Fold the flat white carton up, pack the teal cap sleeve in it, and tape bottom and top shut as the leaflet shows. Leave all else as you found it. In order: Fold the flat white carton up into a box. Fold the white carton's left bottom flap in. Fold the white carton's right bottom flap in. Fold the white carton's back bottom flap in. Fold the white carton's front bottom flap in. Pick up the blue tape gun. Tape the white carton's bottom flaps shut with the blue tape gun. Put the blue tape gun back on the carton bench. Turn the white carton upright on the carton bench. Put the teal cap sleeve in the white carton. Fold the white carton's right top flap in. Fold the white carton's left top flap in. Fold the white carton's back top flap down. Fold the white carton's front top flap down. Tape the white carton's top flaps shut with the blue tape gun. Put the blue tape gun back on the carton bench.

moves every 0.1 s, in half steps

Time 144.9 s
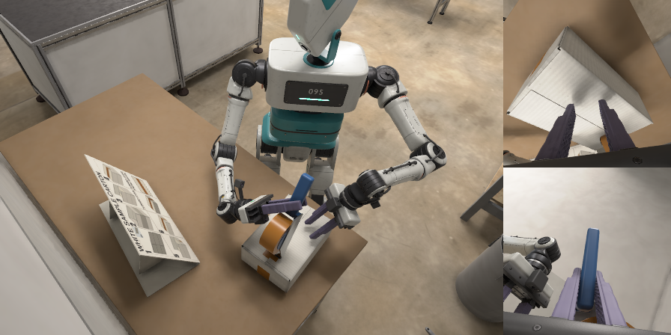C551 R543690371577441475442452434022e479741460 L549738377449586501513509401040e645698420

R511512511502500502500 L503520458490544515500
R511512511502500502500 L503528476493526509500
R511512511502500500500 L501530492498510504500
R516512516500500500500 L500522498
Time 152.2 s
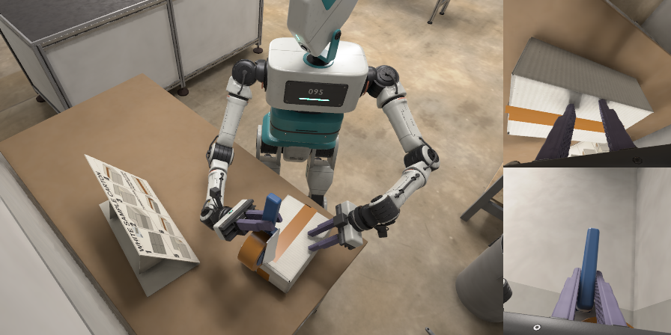C551 R522676349563435458436488424022e477732449 L549741371442581509491504401039e642701420

R441528424513502490500
R452538435511502491500
R468550454509502495500
R481562471506502497500
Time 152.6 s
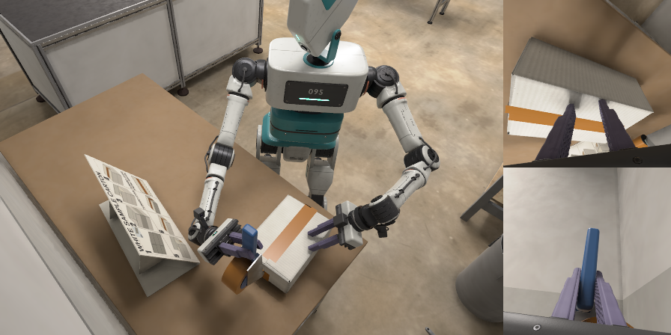C551 R509685334557434451435501424022e478722439 L549741371442581509491504401039e642701420

R496566487
R506564499
R517550508
R526536515
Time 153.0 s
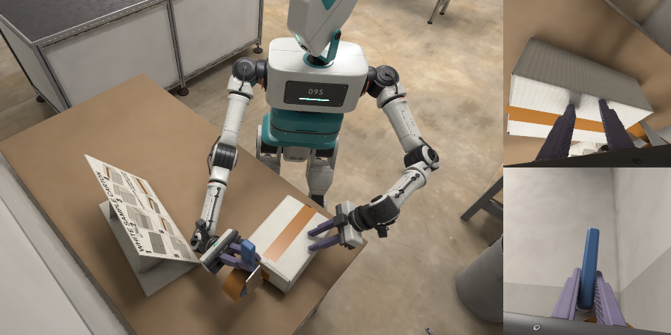C551 R510698333556435449435502424022e482719436 L549741371442581509491504401039e642701420

R524518515
R519504512
R515496512500498500500
R513498512
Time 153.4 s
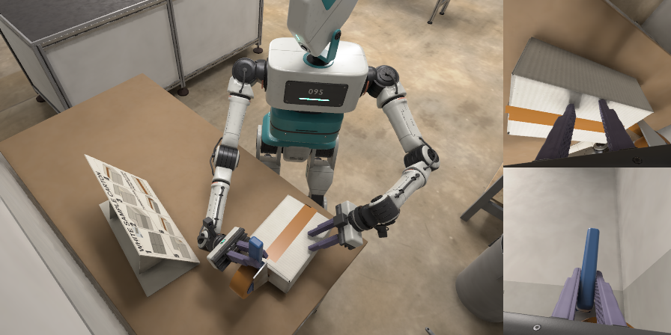C551 R514701337557435450435503424022e483726441 L549741371442581509491504401039e642701420

R509498507
R508502503
R506502501
R504502499507500495500
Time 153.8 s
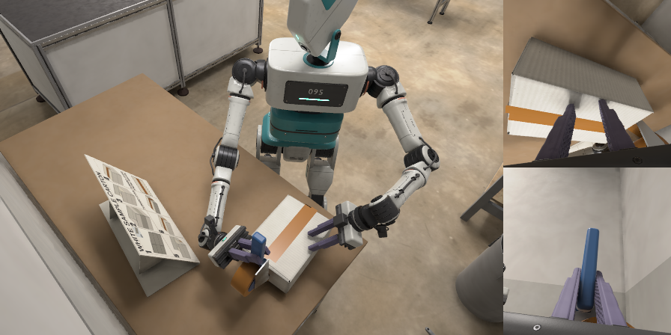C551 R516700339558434451435499424022e482727442 L549741371442581509491504401039e642701420

hold
hold
R501494494
R501484494
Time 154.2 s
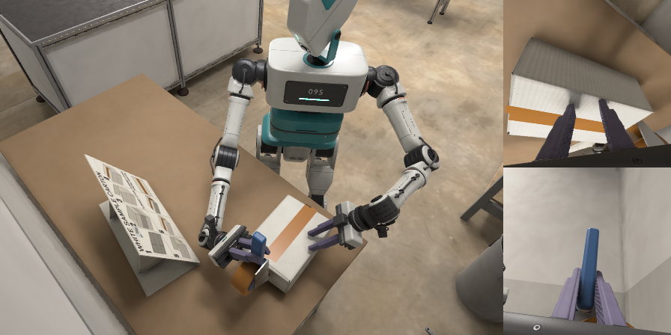C551 R515700338558435451435499424022e482728443 L549741371442581509491504401039e642701420

R501476494
R502474496
R502472498
R504470499
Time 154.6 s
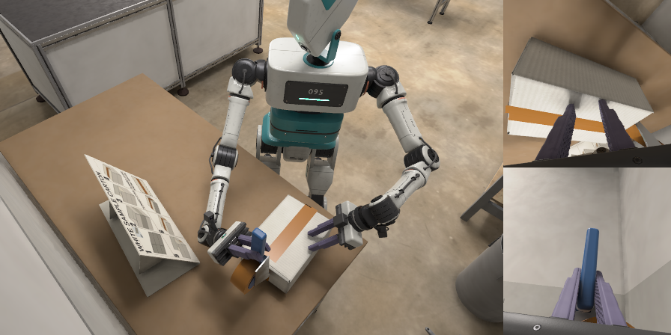C551 R515694338557435451435500424022e481729444 L550741371442581509491504401039e642701420

R508472501504500497500
R513476508502498498500
R522480519498498502500
R534482531493500505500
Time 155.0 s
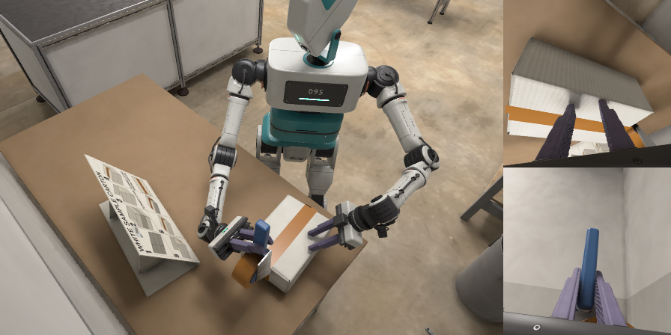C551 R518688341559434453435496424022e480730445 L549741371442581509491504401039e642701420

R541492542491500509500
R546498550489498509500
R555508559484500512500
R560512566479500520500
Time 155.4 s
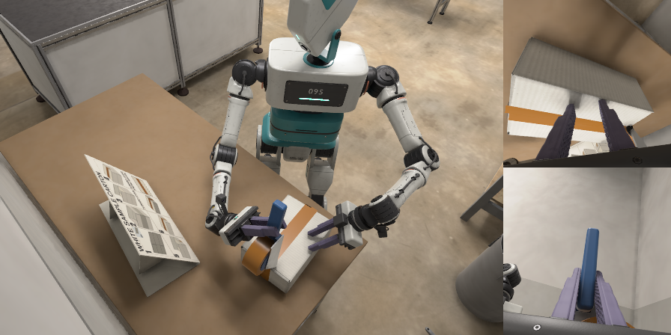C551 R527686352565435460436482426022e481736452 L549741371442581509491504401039e642701420

R562516570477498521500
R560518570475498521500
R558522564477500519500
R551524559482500516500
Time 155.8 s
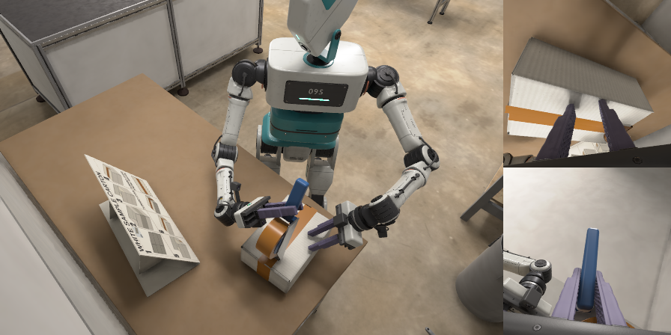C551 R540689368574439472440458432022e481741459 L549741371442581509491504401039e642701420

R546522552486498512500
R542522548491498511500e494516530
R546520552491500509500e495518536
R549518561491500507500
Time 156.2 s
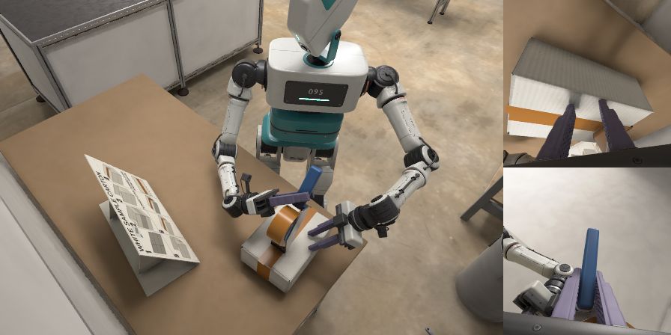C551 R548691378580444478445446436022e480744465 L549741371442581509491504401039e642701420

R558522570491498509500
R565524575488498513500
R565526575488500513500
R563526575489500511500
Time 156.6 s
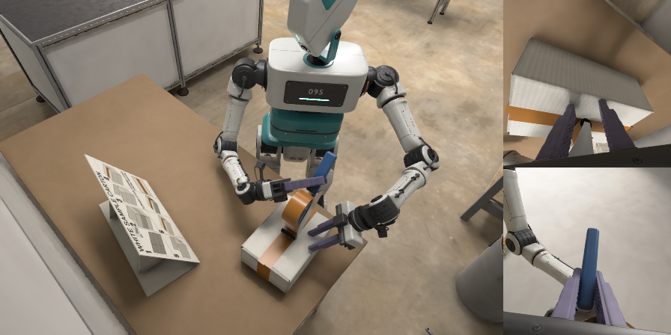C551 R563696396585450485451434444022e480748474 L550741371442581509491504401039e642701420

R562528570489500509500
R562528568491498509500
R562528568491498509500
R560528568491500509500
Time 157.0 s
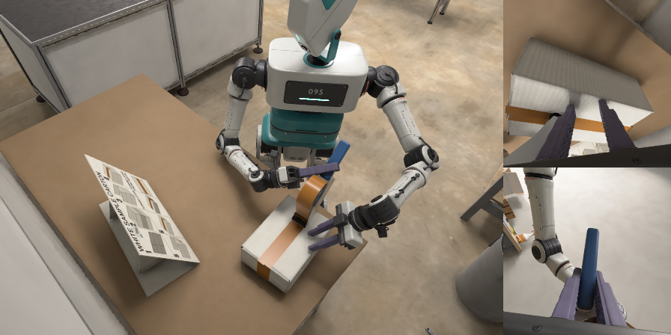C551 R576701412589456490457423452022e482750483 L549741371442581509491504401039e642701420

R558528566491500509500
R553528561493498509500
R544524552495498505500
R537518541498500504500
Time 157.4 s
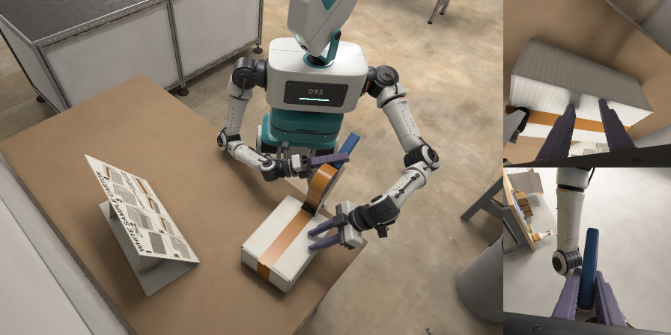C551 R587706426593463494464416460022e483752489 L550741371442581509491504401039e642701420

R528512530500500502500
R520510521502500500500
R509512509
R500510500498500500500
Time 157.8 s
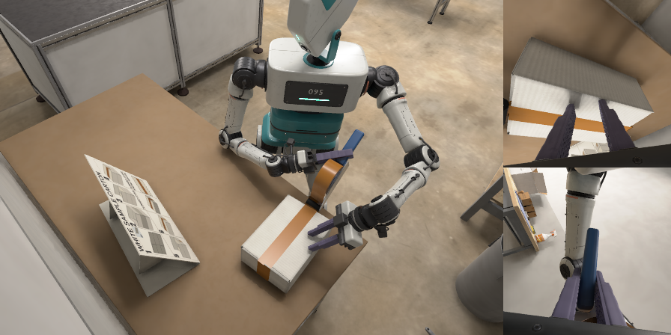C551 R592709431593464494464416460022e484752493 L550741371442581509491504401039e642701420

R495512493
R491514489
R490516487
R492518487
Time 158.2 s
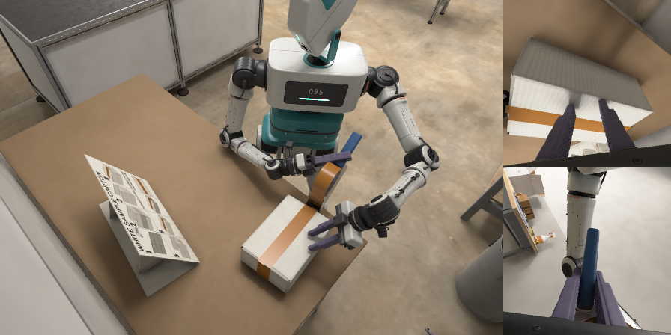C551 R591712431592462494463417458022e485753494 L550741371442581509491504401039e642701420

R493514489
R495510489
hold
R495504491491502507500
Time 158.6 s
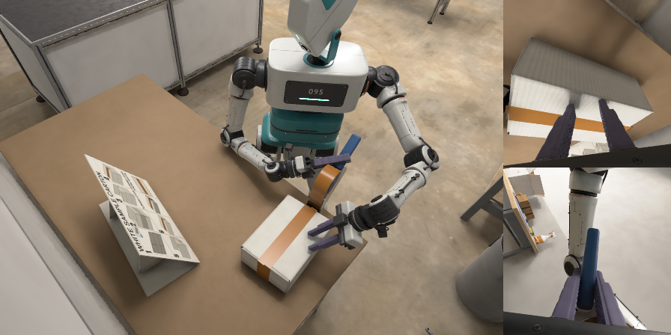C551 R591714431592462494463417457022e485753495 L549741371442581509491504401039e642701420

hold
hold
R495512491
R497522494
R497526492
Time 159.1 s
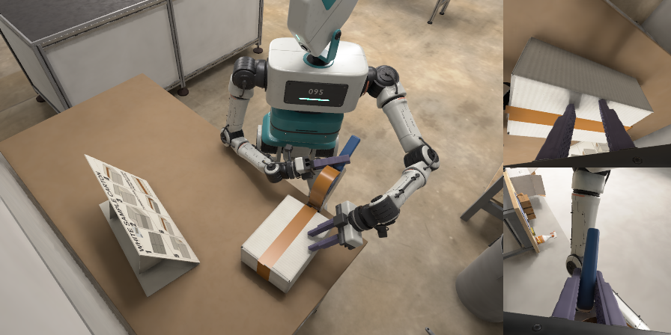C551 R591716431592462494463417458022e486753496 L549741371442581509491504401039e642701420

R495520489493502505500
R486500480502502498500
R478480469509502491500
R474470464514502488500
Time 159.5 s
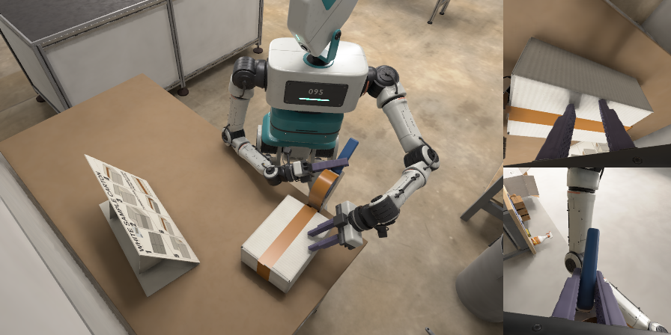C551 R590717429591459493461421454022e487753497 L549741371442581509491504401039e642701420

R473468462514502488500
R474472464511502489500
R476474467511502489500
R476478467511502489500
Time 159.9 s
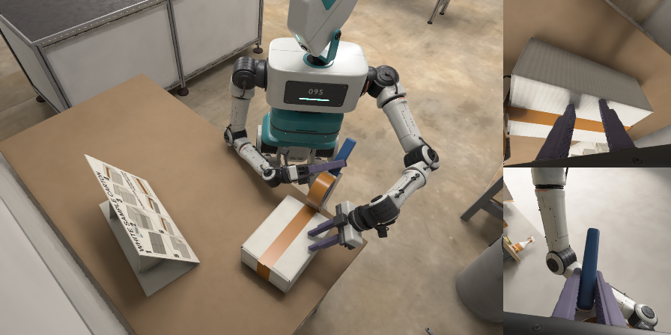C551 R585710423586450486452434443022e489753497 L549741371442581509491504401039e642701420

R478480469509502491500
R486486480505504495500
R499490496500504500500
R511490511
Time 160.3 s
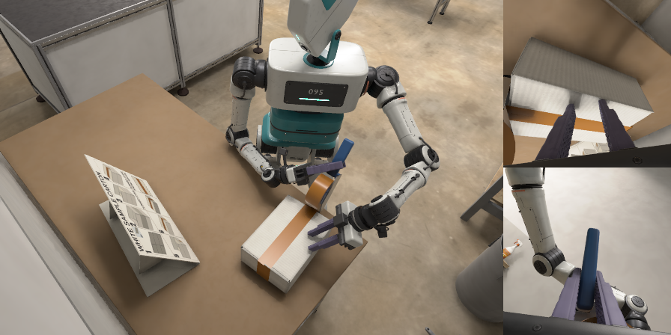C551 R582706419581445480446443438022e491754498 L549741371442581509491504401039e642701420

R518488520
R512492514
hold
hold
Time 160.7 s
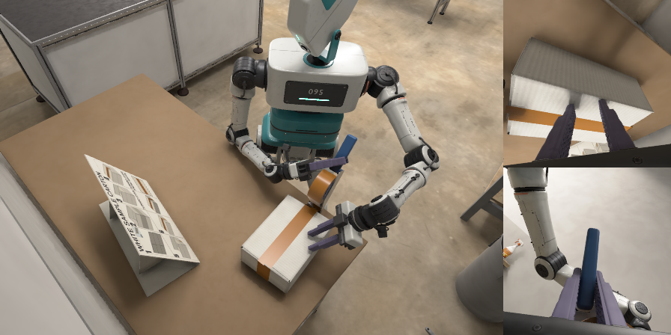C551 R585705422582446480447442438022e491754499 L549741371442581509491504401039e642701420

hold
hold
hold
R502498498
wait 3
R488462502500488498500 L505498505501500494540
R473424505502476498500 L507474507499502494540
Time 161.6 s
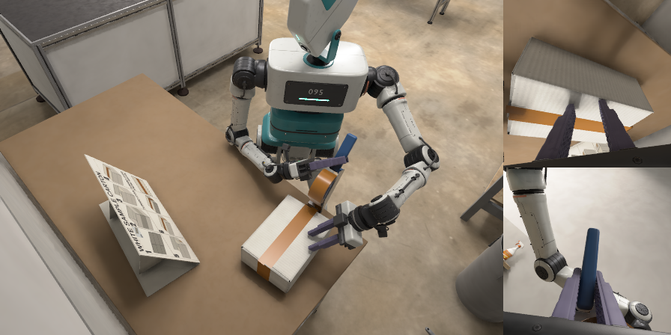C551 R584702423582445483448444436022e490754497 L550741371443581509491505401040e642700420

R462412501504474502500 L512454514497504496540e516474498
R455418492505478507500 L523450525495506495540e528472502
R449430471506484519500 L535458541493512493540e539478509
R442442450508492531500 L546468552491514491540
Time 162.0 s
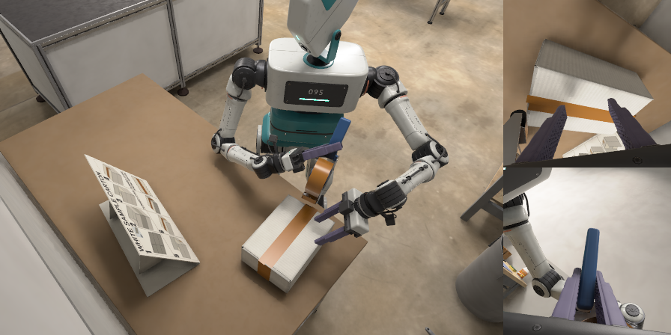C551 R575686422586449494462445426022e474747478 L554733375446583509487502401070e648695420

R433456439511496544500 L550474563491516491520
R426466430514500550500 L554476569491520489500
R417472425516502550500 L556476568489520489500
R406474428521502545500 L556474566489520489500
